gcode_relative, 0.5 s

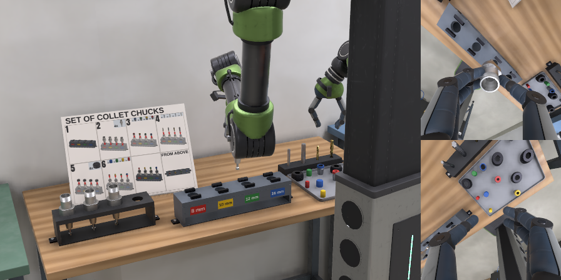R 446 -308 1053, 0 0 -100, -66 -75 0, 43, tips 0 -31 146, 12 29 147, -12 29 147. L 500 8 1066, -1 3 -100, 52 -85 -3, 22, tips 0 20 145, 12 -18 147, -12 -20 147. Base. Camera -957 954 1690, 81 -47 -35, -51 -86 -3

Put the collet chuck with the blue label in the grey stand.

T1 G91 G1 X0.0 Y-0.3 Z-0.1 A0.0 B0.0 C0.0 S43.0
T2 G91 G1 X-22.8 Y-83.5 Z-29.0 A0.4 B0.1 C0.0 S7.0
